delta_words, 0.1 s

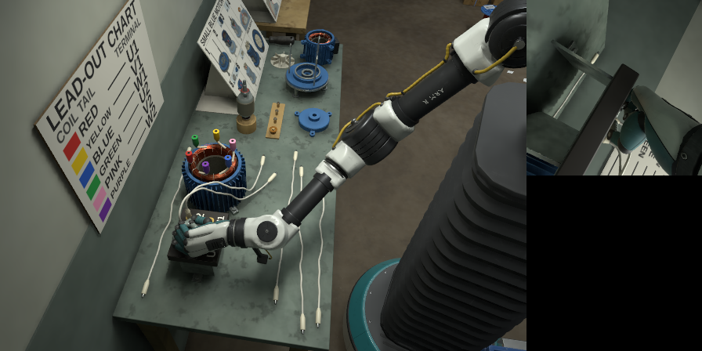R -196 786 509, -72 17 67, -68 4 -73, 0, tips 16 34 107, 19 54 110, 7 46 63, -10 43 56, -22 41 51. Base. Camera 911, 0 77 64, 100 0 0

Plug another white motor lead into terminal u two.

R right 0 tipaway 0 close 1t502508495i502490493m500500500r500500500l501500501 B500500500
